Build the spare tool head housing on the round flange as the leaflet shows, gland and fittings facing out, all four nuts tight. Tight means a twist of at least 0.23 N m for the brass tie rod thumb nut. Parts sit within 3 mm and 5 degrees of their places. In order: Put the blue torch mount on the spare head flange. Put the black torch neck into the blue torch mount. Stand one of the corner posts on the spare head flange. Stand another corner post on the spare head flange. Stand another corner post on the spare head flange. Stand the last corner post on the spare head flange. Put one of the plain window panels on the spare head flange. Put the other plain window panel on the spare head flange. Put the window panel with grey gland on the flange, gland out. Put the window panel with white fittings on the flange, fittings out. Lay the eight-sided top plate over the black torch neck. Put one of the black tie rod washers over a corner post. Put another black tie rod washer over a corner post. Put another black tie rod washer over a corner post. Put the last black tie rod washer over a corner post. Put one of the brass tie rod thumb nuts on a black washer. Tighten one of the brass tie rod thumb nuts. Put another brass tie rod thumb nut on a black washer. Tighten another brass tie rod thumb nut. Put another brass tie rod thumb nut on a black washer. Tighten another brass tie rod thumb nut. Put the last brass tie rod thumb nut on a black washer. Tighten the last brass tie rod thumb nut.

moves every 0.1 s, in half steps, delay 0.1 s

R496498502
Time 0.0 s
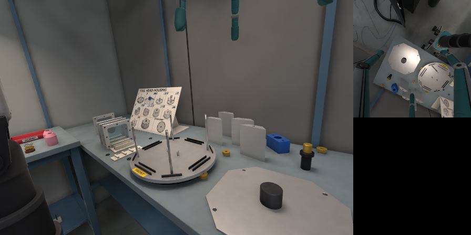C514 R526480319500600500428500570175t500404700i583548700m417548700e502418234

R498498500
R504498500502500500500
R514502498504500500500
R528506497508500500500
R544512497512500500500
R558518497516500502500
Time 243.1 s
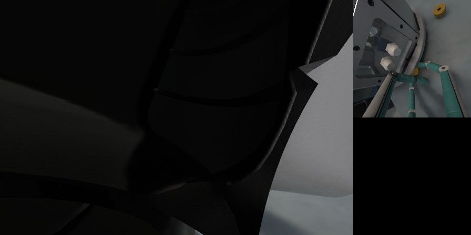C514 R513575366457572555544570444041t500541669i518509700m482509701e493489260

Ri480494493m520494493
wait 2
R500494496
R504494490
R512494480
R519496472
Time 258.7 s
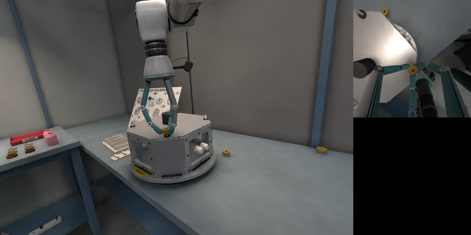C514 R489535363501600500438501422023t500485699i516510699m484511699e503467276

R500498498500654500500t500516494m531486486
R498498496500654500500e498506498
R498498496500656500500
R496498496500656498500
R496498496500656498500
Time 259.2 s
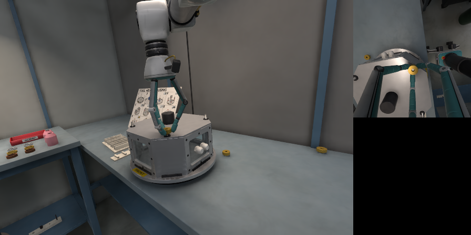C514 R489535362501600499400501503023t500485699i516510699m484511699e502468276

R496498496500654498500
R494498498502654500500e498504492
R494498498502648500500
R494498498500610500500
R496498500500566500500
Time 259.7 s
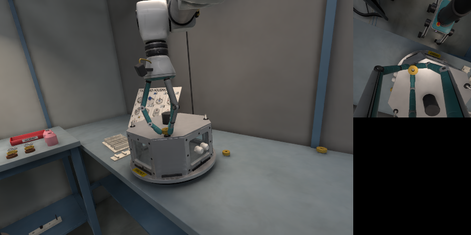C514 R489535362500600499450501586023t500485699i516510699m484511699e502470275

hold
hold
hold
Rt500516495i467489486
R496498500500498500500t500512497i475491491m524489491
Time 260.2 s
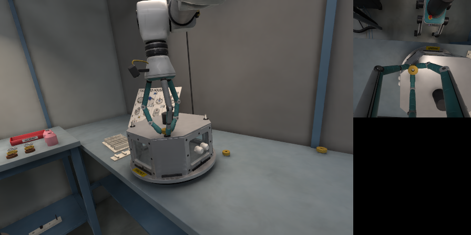C514 R489535362500600499468501595023t500485699i516510699m484511699e502470275

R496496502500492500500t500504499i491497498m508496498
R494496506502478498500t500499500i501500500m500501500
R494496506502438498500i501501500m499501500
R494496504502394500500t500499500i501501500m499501500
R494496502500360500500t500499500i502501500m499501500
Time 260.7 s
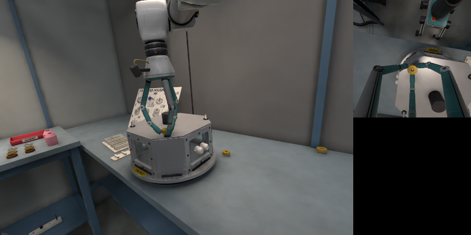C514 R488535362500600500445500583028t500481700i517511699m482512700e502470275

R496498502498344500500t500495499i505502500m496502500
R496498502498336500500t500494499i503501500
R496498500498334500500i502501500m498500500e502486494
R498496498500334500500
R498496498500334500500t500500501i501500500
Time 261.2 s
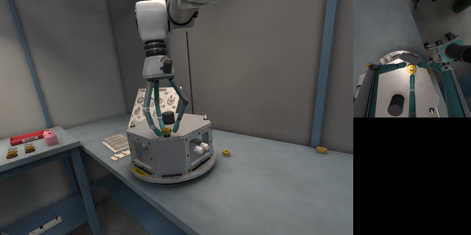C514 R488535362500600499400500503038t500474699i521513699m478513700e502469276

R498498498500336500500
R498498500500336500500
R498498500500334500500
R498498500500334500500
R498498500500334500500e500488494
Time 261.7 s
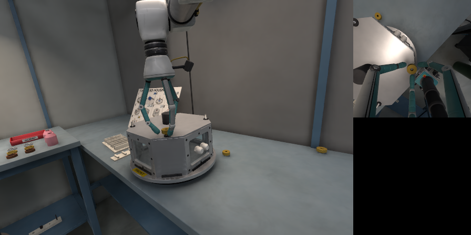C514 R489535362500600500453500412038t500475700i522513699m478513700e503467275

R498498500498334500500
R498498500500334500500
R498496500500334500500
R498498500500336500500
R498496500500336500500
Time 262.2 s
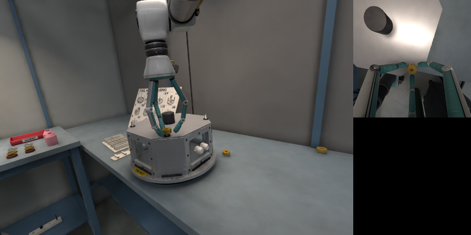C514 R489535362500600500558500418038t500475700i522513699m478513700e503465275

R496498502500334500500
R496498502500334500500e500490496
R496498502498334500500
R498496502498334500500
R496496502500334500500
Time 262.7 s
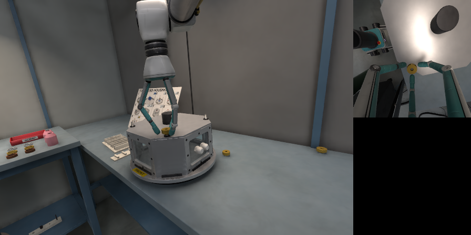C514 R489535362500600500599500514038t500475700i522513699m478513700e503464275

R496498500500334500500
R496498500500334500500
R496498500500344500500
R496498500498384500500
R496498500498432500500
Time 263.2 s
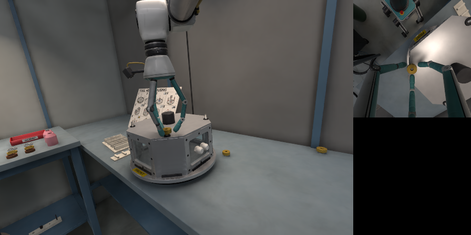C514 R489535363500600500533500594038t500475700i522513699m478513700e503463275

Re502490496
hold
hold
hold
hold
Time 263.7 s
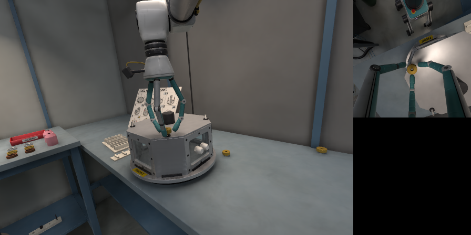C514 R488535362500600499514501599038t500475700i522513699m478513700e503462276

R498496502502500500500t500503500i498499500m503498500
R498496502502502500500t500506500i496497500m505497500
R498496502502504500500t500506500m505497500
R498498500500508500500t500506500i496498500m505497500
R496498500500522500500t500501500i496498500m505497500
R496498500500540500500i496498500m500499499
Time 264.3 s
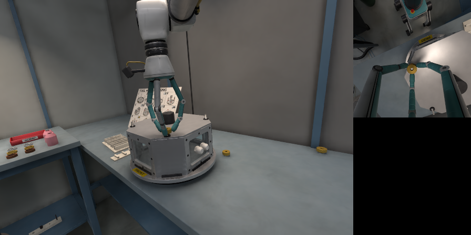C514 R489535363500600500515500599027t500480700i518510699m483510700e503462275

R496498500500578500500t500507498i494497498m507495497
R498498500500614500500t500516495i484492494m517489493
R498498500500642500500t500522492i476488490m525484489
R498498500500654500500t500517494i481491493m521486492
R498498500502660500500
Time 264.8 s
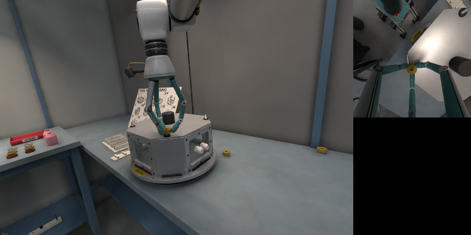C514 R489535362500600500563500578024t500482699i516508699m485510699e503463275

R498496500502662500500i480491493
R498496500502662500500t500519494i477490491m523485490
R498498500500662500500t500521493i475489490m525483489e498502494
R498498500500662500500t500523492i472487488m528482487
R498498500500662500500
